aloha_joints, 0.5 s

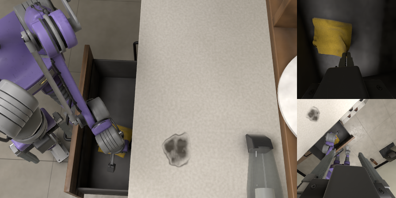R joints -18 10 61 -2 83 19, 426 -39 1197, 0 0 -100, 0 -100 0, 80. L joints -10 42 149 -9 83 146, 432 123 683, 2 13 -99, 70 70 11, 3. Torso joints 289. Camera 698 6 1899, -27 26 -93, 67 74 1
[-0.174, 0.738, 2.608, -0.161, 1.444, 2.551, 0.03, -0.322, 0.174, 1.062, -0.043, 1.443, 0.325, 1.00, 0.289]

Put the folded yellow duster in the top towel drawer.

[-0.184, 0.849, 2.666, -0.142, 1.455, 2.557, 0.06, -0.322, 0.174, 1.062, -0.043, 1.443, 0.325, 1.00, 0.289]
